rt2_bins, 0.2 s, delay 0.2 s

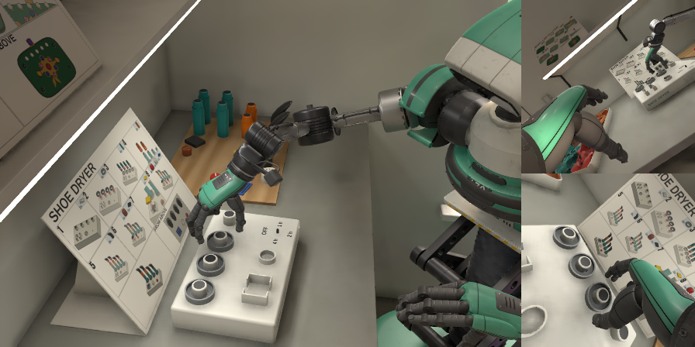R 668 -228 87, 0 0 -100, 98 -18 0, 72, tips 15 3 124, 24 90 125, 6 90 125, -10 40 66, -21 39 60. L 553 246 192, 41 -46 -79, -53 59 -62, 96, tips 15 12 123, 21 -106 124, 4 -106 125, -13 -107 122, -28 -104 102. Base. Camera 1053 578 806, -43 -72 -54, -86 51 1

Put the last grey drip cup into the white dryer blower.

0 111 102 130 129 129 116 64 128 128 128 128 128 128 128 128 128 128 128 128 128 128 128 128 128 128 128 128 128 0 128 128 128 128 128 128 128 128 128 128 128 128 128 128 128 128 128 128
